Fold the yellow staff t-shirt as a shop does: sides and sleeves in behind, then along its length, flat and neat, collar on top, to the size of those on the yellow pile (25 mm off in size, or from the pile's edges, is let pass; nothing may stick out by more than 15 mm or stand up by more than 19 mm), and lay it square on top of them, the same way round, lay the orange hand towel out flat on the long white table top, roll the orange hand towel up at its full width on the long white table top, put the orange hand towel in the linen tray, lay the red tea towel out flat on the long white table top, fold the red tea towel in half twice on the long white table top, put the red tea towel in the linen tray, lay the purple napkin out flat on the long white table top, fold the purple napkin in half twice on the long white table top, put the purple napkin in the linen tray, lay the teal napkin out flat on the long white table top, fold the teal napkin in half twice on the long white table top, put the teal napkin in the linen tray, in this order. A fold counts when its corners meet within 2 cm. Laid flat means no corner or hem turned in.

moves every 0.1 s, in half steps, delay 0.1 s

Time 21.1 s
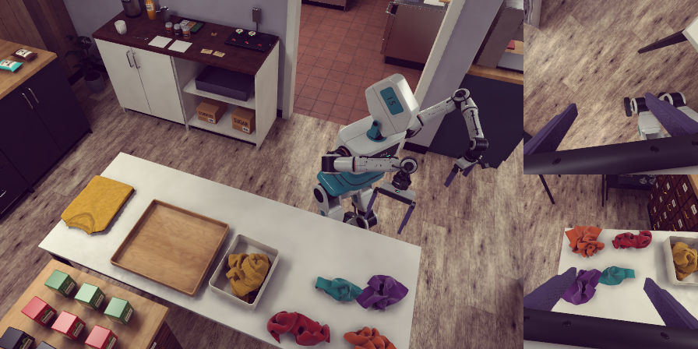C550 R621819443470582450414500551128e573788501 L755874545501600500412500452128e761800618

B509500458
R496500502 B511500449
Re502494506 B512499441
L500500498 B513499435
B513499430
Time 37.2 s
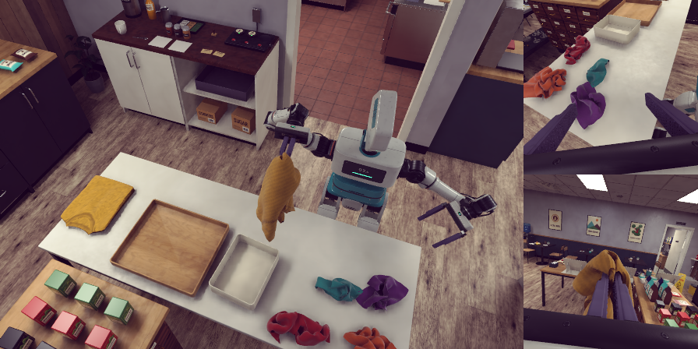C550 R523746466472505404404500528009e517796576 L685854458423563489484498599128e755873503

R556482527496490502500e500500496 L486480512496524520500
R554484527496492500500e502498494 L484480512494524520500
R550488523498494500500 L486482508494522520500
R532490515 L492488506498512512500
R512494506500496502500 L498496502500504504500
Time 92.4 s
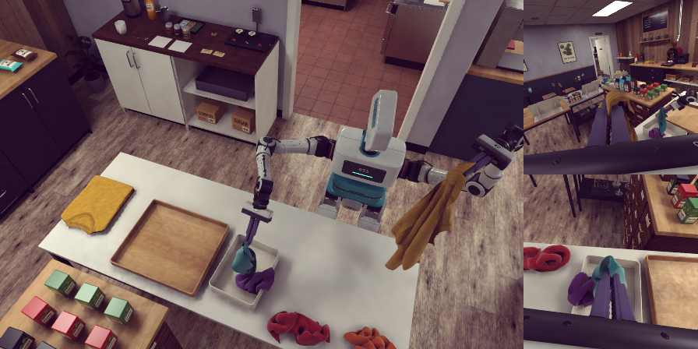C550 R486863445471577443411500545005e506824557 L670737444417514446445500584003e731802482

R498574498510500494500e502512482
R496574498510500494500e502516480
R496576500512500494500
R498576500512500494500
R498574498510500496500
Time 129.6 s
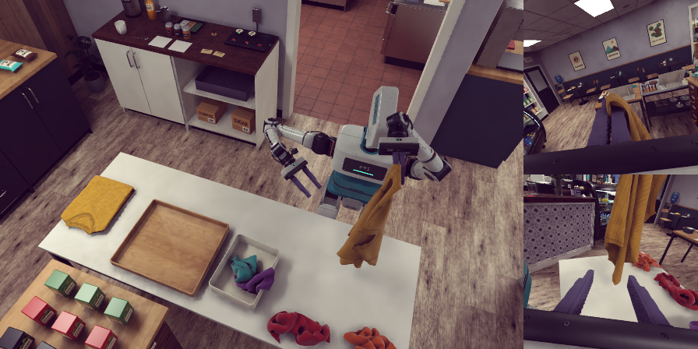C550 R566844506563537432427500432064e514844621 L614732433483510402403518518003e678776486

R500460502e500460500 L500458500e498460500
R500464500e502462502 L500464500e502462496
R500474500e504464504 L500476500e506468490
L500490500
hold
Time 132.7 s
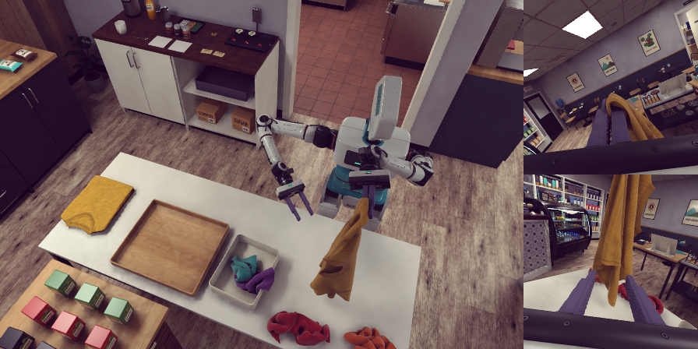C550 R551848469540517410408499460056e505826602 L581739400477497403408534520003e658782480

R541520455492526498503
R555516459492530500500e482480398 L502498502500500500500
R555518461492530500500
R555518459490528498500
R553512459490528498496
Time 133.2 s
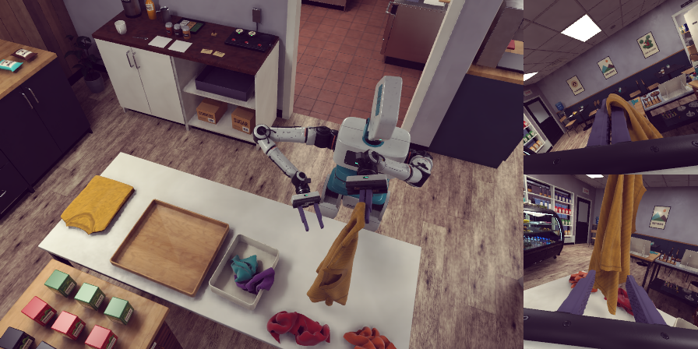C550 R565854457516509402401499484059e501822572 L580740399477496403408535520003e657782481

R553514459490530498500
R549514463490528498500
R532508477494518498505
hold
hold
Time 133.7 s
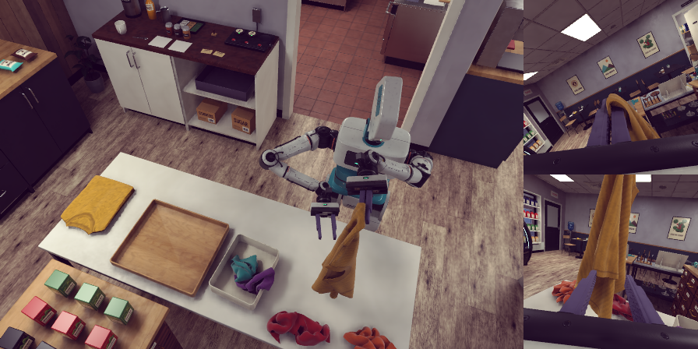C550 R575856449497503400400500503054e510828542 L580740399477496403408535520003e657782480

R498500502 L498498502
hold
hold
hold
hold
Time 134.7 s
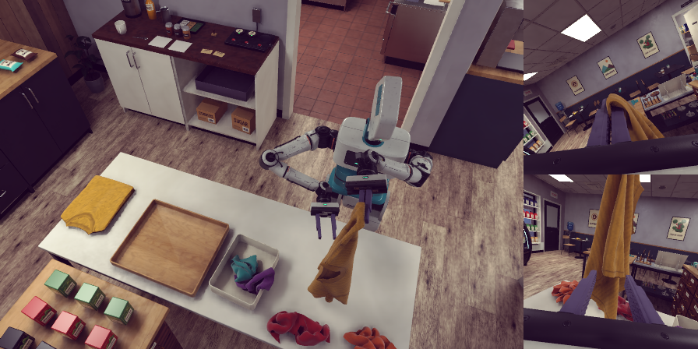C550 R575856450497503400400500503054e510828542 L580739399477496403408535520003e657782481

hold
hold
hold
hold
hold
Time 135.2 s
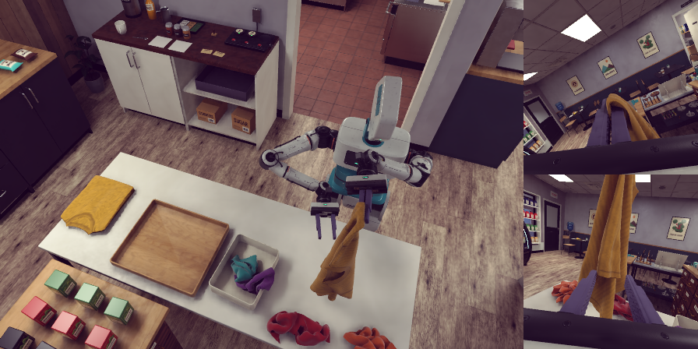C550 R575856450497503400400500503054e510828542 L580739399477496403408535520003e657782481

hold
hold
hold
hold
hold
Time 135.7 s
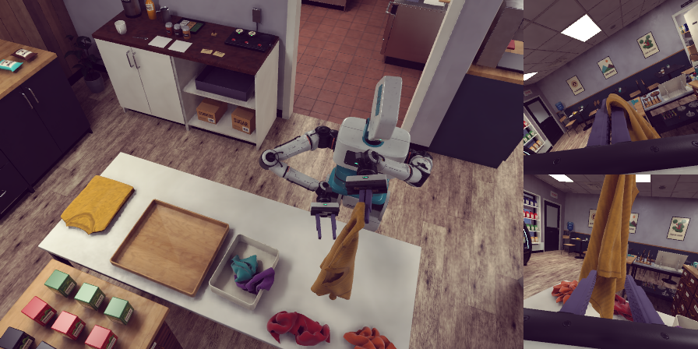C550 R575856450497503400400500503054e510828542 L580739399477496403408535520003e657782481

hold
hold
hold
hold
hold
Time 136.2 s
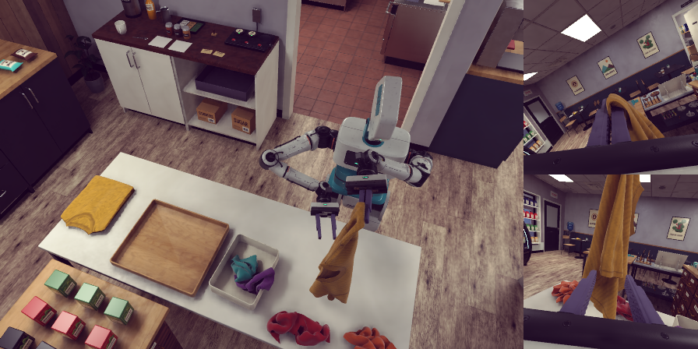C550 R575856450497503400400500503054e510828542 L580739399477496403408535520003e657782481

hold
hold
hold
hold
hold
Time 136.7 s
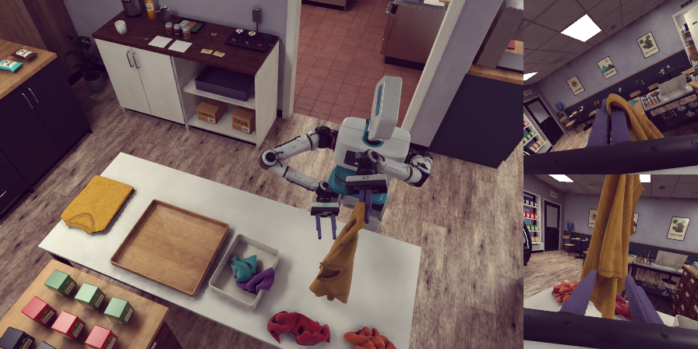C550 R575856450497503400400500503054e510828542 L580739399477496403408535520003e657782481

hold
hold
hold
hold
hold
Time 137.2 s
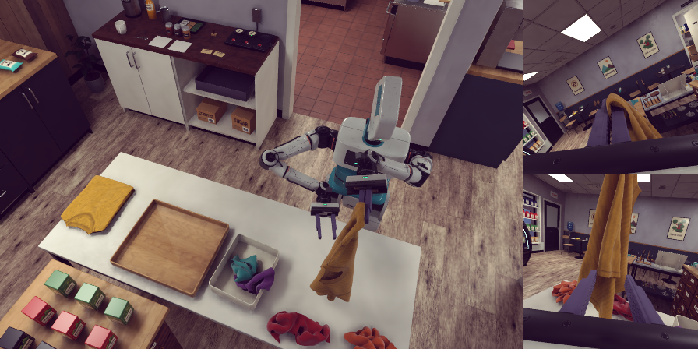C550 R575856450497503400400500503054e510828542 L580739399477496403408535520003e657782481

hold
hold
hold
hold
hold
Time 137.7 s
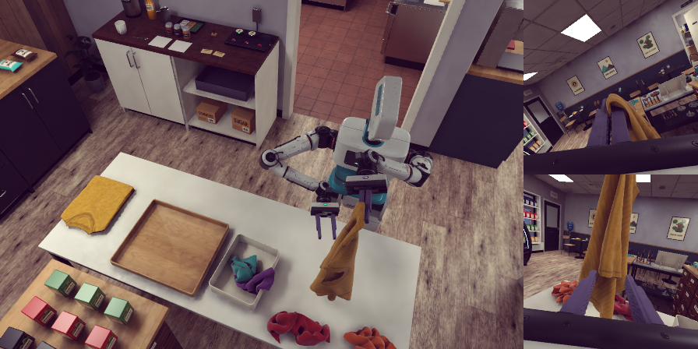C550 R575856450497503400400500503054e510828542 L580739399477496403408535520003e657782481

hold
hold
hold
hold
hold
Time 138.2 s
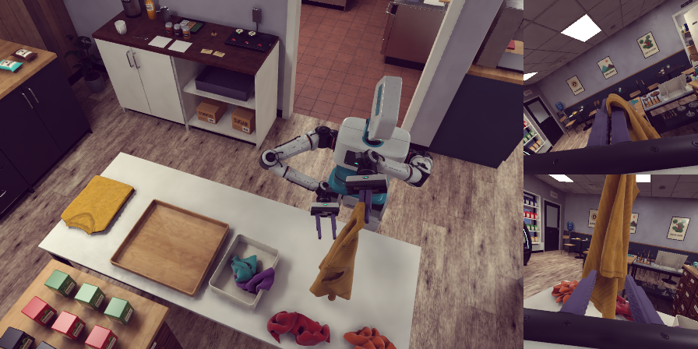C550 R575856450497503400400500503054e510828542 L580739399477496403408535520003e657782481

hold
hold
hold
hold
hold
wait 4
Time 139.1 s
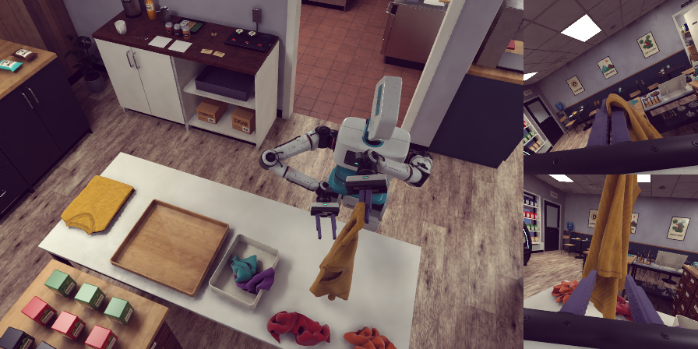C550 R575856450497503400400500503054e510828542 L580739399477496403408535520003e657782481

hold
hold
hold
hold
hold
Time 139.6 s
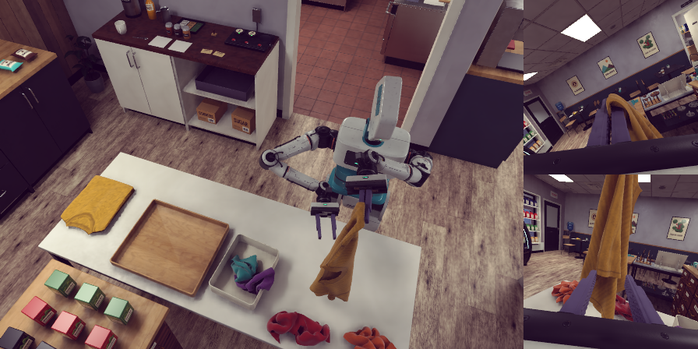C550 R575856450497503400400500503054e510828542 L580739399477496403408535520003e657782481

hold
hold
hold
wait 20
R506502482500516500500
R511504464500532500500
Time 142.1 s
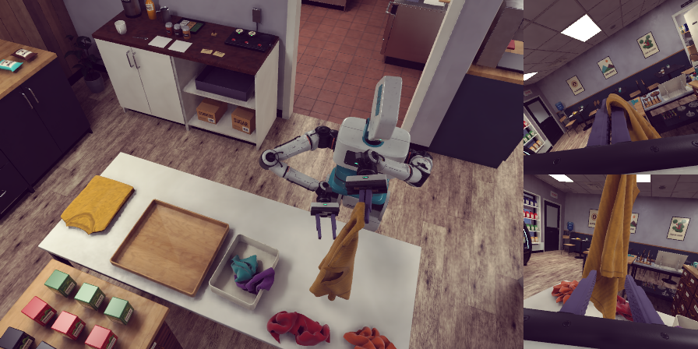C550 R575857448492503400400500508054e512829539 L580739399477496403408535520003e657782481

R517506458500538500500e574556409
R515506460500538500500e579582429
R511508464500538500500e585580439
R509508466500536500500e583566451
R499502464500522500500e552548477
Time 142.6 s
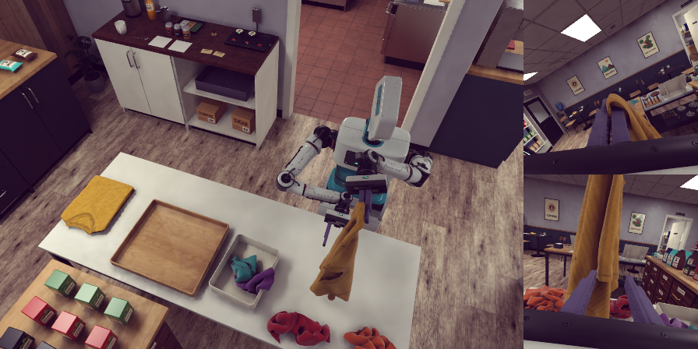C550 R578858437458503409409500542054e534847519 L580739399477496403408535520003e657782481

R487500464e514532502
R479498462498500500500e498524512
R479498462e498522514
R483500462e500524512
R483500464e502522510
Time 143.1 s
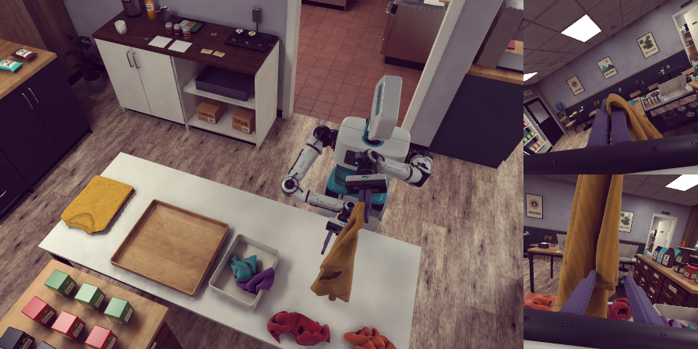C550 R574858427455503411411500545054e536854521 L580739399477496403408535520003e657782480

R490500478e500512506
Re498504502
R500500500
R500498500500500500487
hold
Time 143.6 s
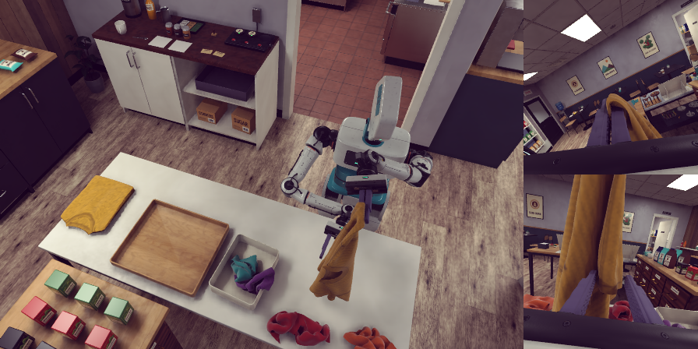C550 R572858424455503411411500545054e536856521 L580739399477496403408535520003e657782481

hold
hold
hold
hold
R500500500500500500490
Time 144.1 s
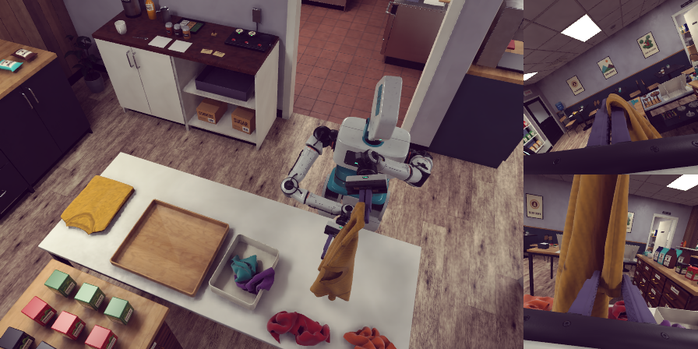C550 R572858424455503411411500545041e537856521 L580739399477496403408535520003e657782481

R500500500500500500490
R500500500500500500496
hold
hold
hold
R500500500500500500490
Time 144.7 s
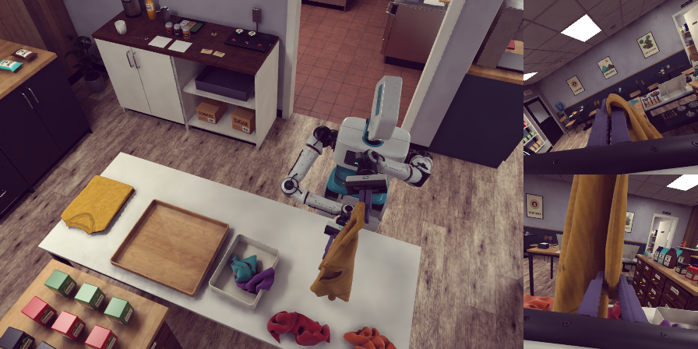C550 R572858424455503411411500545027e537856521 L580739399477496403408535520003e657782481

R500500500500500500490
R500500500500500500496
hold
hold
hold
hold
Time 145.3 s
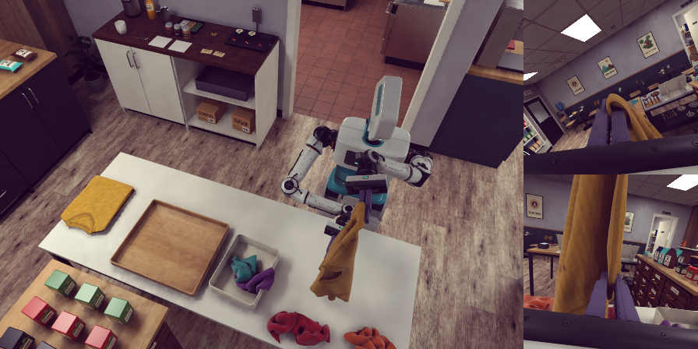C550 R572858424455503411411500545013e537856521 L580739399477496403408535520003e657782481

hold
R500500500500500500494
R500500500500500500494
R500500500500500500495
hold
hold
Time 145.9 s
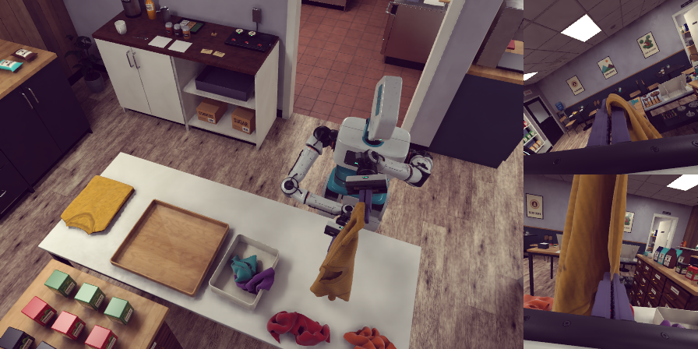C550 R572858424455503411411500545003e537856521 L580739399477496403408535520003e657782481

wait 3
R492490502500486500500e468504527 L508500504498502494500
R484480506498472500500e437504555 L518502506498504488500
R480476508496466500500 L522502506498504486500
R480478508496466500500 L522502508500504486500
R480476508498468500500 L522502508500504486500
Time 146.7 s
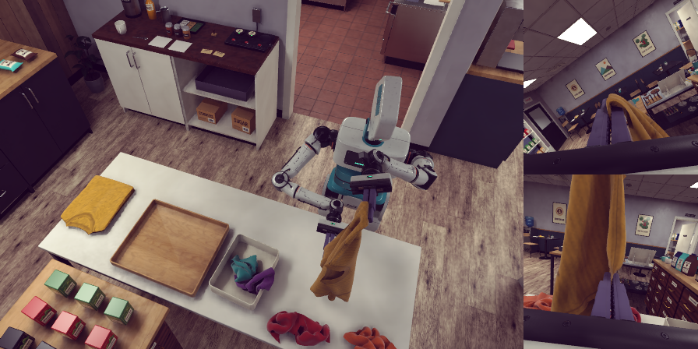C550 R568854425476501403403500524003e522854534 L584740400474497404413544522003e665782476

R480476510498468500500 L520502508498504486500
R482476510496466500500e443456569 L520502506498504486500
R480478512496466500500 L520504506498504484500
R480480512498466500500 L522502506498506484500
R482478512498466500500 L522502508498506486500
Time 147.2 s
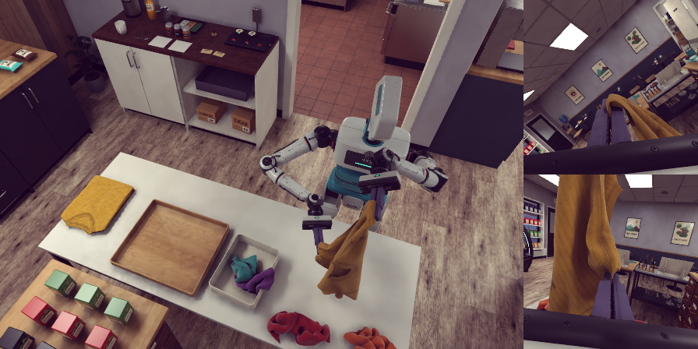C550 R563848428507499400400501493003e508844552 L590741402469499405421556525003e674782473

R482476512498468500500 L522502508500504486500
R482476512498468500500e483480546 L520502508500504486500
R484476514496466500500e489496538 L520500508498504486500
R486478514498466500500 L520502506498504486500e530496499
R482482514500466500500 L520502506498504486500
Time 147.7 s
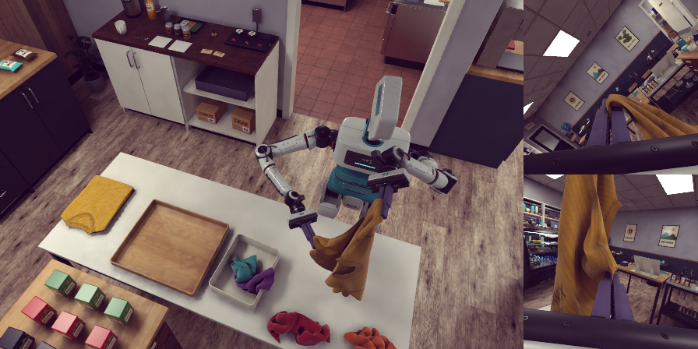C550 R558841432537497407407500463003e504842564 L596742404465501406431567527003e682782472

R480478516498470502500 L524502508498504486500
R484468520496482514500e502514508 L532508509500506484500
R492450520494494526500e488464510 L540510509498506482500
R496442520495500530500e482436514 L546510511496506480500
R494442520495500532500e484432514 L546512511498504480500
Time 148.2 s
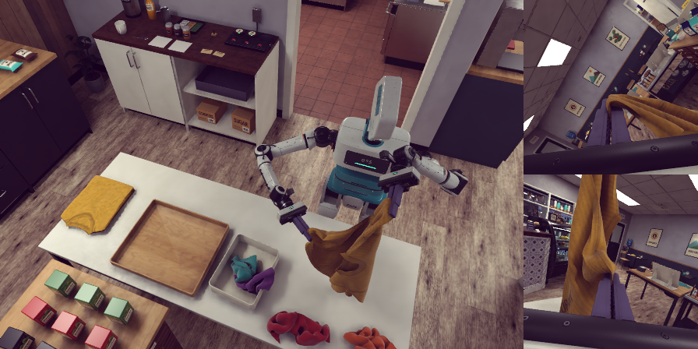C550 R554831437550502413415485450003e503841568 L606744407461504408444578528003e694783470

R492444520495500532500 L544514511498504482500
R492444520495500532500 L542514509498506482500
R492442520495500532500 L544512509498506480500
R490442518495502530500 L544512511498506480500
R490442520495502530500 L544512511498504480500
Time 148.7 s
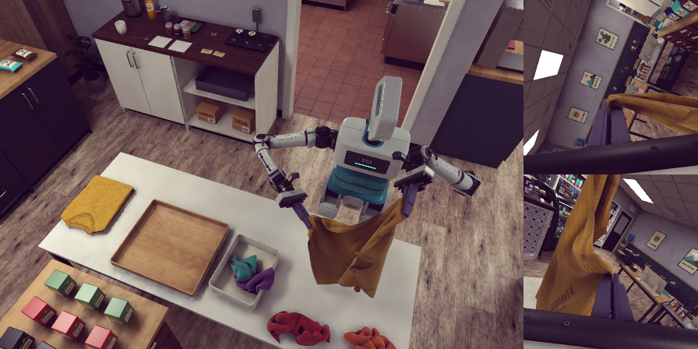C550 R552815442547512413423457452003e501827571 L618748409458509410460587528003e707785471

R492444520495500532500 L546512511498504480500
R490444520495500532500e500466502 L546512511496506482500e550506511
R492444518495502530500 L544512509496506482500
R494456516495508532500 L536512509498506484500
R494466512495514532500 L526510510498506486500
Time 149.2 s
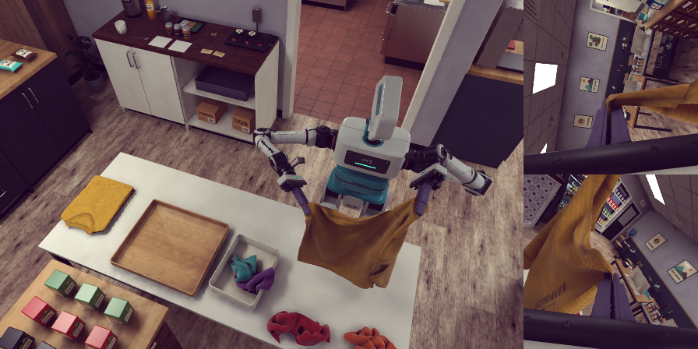C550 R549801448539522411439434457003e502819572 L630751412455513412477594526003e719788473

R494470512497516530500 L522508508496504486500
R494470512497516530500 L524506508496504488500
R496472512495516532500 L524508510498506488500
R496472512497516532500 L524508508498506488500
R494470512497516532500 L524508508496506486500
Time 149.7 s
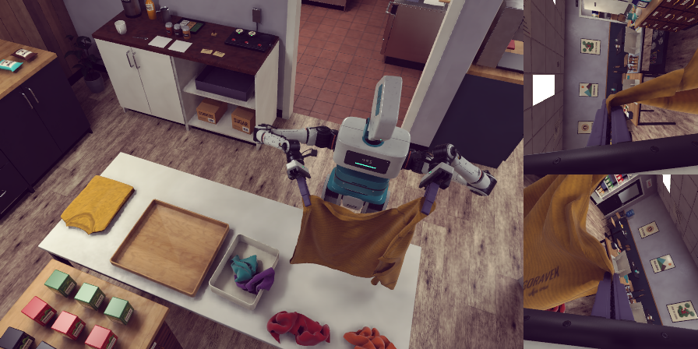C550 R548793451518527405456416468003e503812571 L637753414452516414490597524003e725790475

R494468512497516532500 L522506508496506486500
R494468512495516532500 L524506508496506488500
R494468512495516532500 L524508510496506488500
R494468514497516532500 L524508508496504488500
R496468514497516530500e512466490 L522508508498504488500
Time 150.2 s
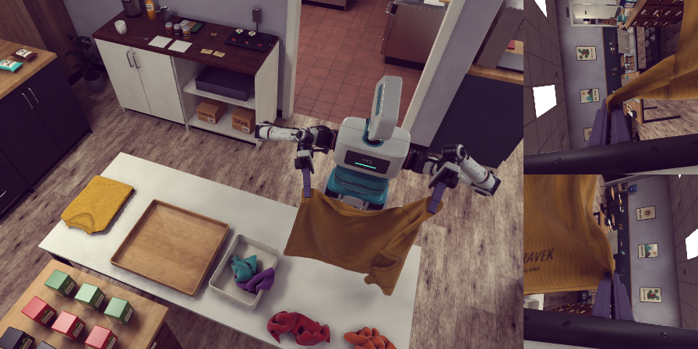C550 R546784454495525403479405476003e505804567 L644755416450518415503598519003e731793477

R494468514495516530500 L524506508498506488500
R494468512497514530500 L522506508496506488500
R498480508498510520500 L514504506
hold
R498500500 L498500500500500498500
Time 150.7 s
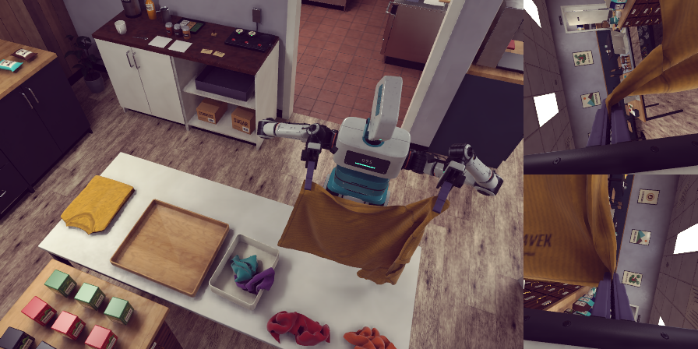C550 R545778457480520404497402480003e507798564 L648757418448520417511598517003e735795479

L498500500
hold
hold
hold
hold
